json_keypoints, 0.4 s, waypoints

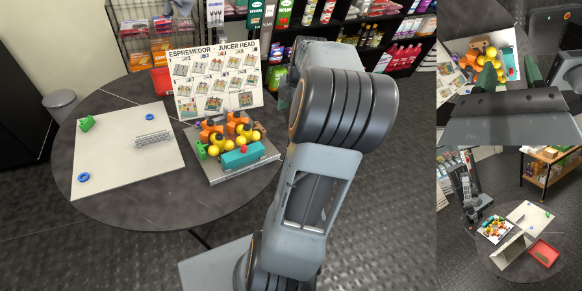R 429 -252 233, 0 0 -100, -100 -8 0, 53. Base. Head -20 49. Camera 13 139 665, 62 -23 -75, -34 -94 0
{"arm": {"points": [429.3, -251.7, 353.2, 465.4, -249.1, 233.1, 393.1, -255.3, 233.2]}, "base": [0.0, 0.0, 0.000], "head": [-0.351, 0.851]}

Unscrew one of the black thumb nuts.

{"arm": {"points": [507.6, -175.7, 325.9, 540.4, -172.7, 206.0, 475.1, -178.0, 205.9]}, "head": [-0.354, 0.850]}
